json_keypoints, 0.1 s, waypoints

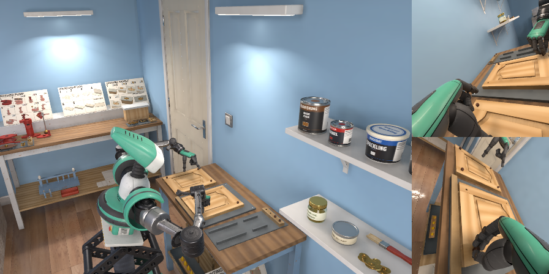R 405 -93 55, 4 -4 -100, 48 88 -2, 4, tips 15 37 124, 24 55 126, 6 57 126, -10 43 56, -22 42 51. L 495 305 108, 6 -41 -91, -68 65 -34, 72, tips 15 12 123, 15 -105 124, 6 -44 74, -10 -40 66, -21 -40 59. Base. Camera -81 -1460 1089, 33 86 -38, 93 -37 -2
{"right": {"points": [400.4, -87.4, 175.2, 399.5, -103.3, 55.7, 411.1, -82.3, 55.2], "thumb": [15.5, 36.8, 124.4], "index": [23.7, 54.9, 125.7], "middle": [6.5, 56.7, 125.8], "ring": [-9.9, 42.9, 56.5], "little": [-21.7, 41.7, 51.4]}, "left": {"points": [487.3, 354.2, 217.5, 463.7, 334.4, 92.8, 526.2, 275.1, 124.1], "thumb": [15.3, 12.1, 123.1], "index": [15.3, -105.5, 123.8], "middle": [6.0, -43.6, 74.0], "ring": [-9.8, -40.3, 65.7], "little": [-21.4, -39.5, 59.0]}, "base": [0.0, 0.0, 0.000]}

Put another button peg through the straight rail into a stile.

{"right": {"points": [401.0, -88.4, 169.4, 400.3, -101.5, 49.7, 409.9, -84.0, 49.4], "thumb": [15.4, 47.3, 121.2], "index": [22.8, 51.6, 124.6], "middle": [5.6, 49.8, 122.6], "ring": [-10.1, 41.9, 57.5], "little": [-21.4, 41.7, 51.4]}, "left": {"points": [487.1, 354.3, 217.1, 463.5, 334.3, 92.6, 526.2, 275.6, 123.5], "thumb": [15.4, 11.4, 122.8], "index": [15.4, -104.8, 123.9], "middle": [6.0, -43.7, 73.7], "ring": [-9.8, -40.3, 65.8], "little": [-21.3, -39.5, 59.1]}, "base": [0.2, 0.0, 0.000]}
